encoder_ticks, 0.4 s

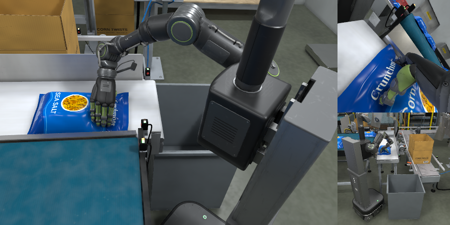R joints 122 -17 7 69 -136 70 42, 457 77 859, 6 10 -99, -66 75 4, 83, tips 15 -16 107, 24 95 111, 7 98 114, -11 100 110, -29 94 93. Torso joints 736. Camera -96 546 1570, 39 -61 -69, -79 -61 8
3432,1859,2126,2834,498,2850,2523,83,15,-16,107,24,95,111,7,98,114,-11,100,110,-29,94,93,736

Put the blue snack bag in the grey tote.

3416,1858,2120,2822,494,2850,2528,50,16,19,112,24,78,113,6,87,114,-12,88,112,-29,90,95,735
